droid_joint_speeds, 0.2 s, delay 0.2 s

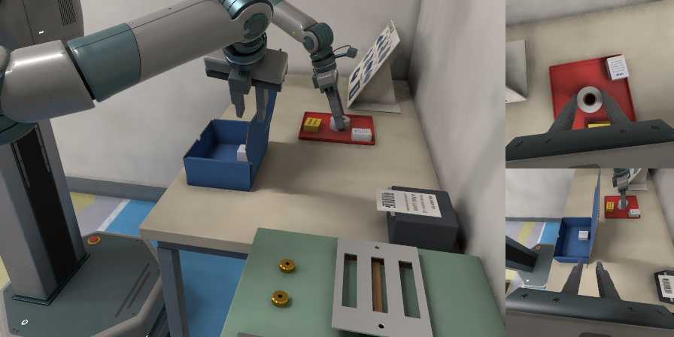R joints 70 43 -60 89 -76 85 -42, 643 -179 1010, -8 57 -82, 99 -6 -14, 31. L joints 80 31 -103 63 -103 53 -141, 820 291 809, 34 0 -94, -1 -100 0, 56. Torso joints 731. Base. Camera 806 -909 1313, -19 85 -50, 98 21 -1

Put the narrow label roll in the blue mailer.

[0.00, 0.00, 0.00, 0.00, 0.00, 0.00, 0.00, 0.76, 0.14, 0.22, -0.02, 0.47, -0.10, 0.13, 0.25, 0.60, 0.000, 0.000, 0.000, 0.00]
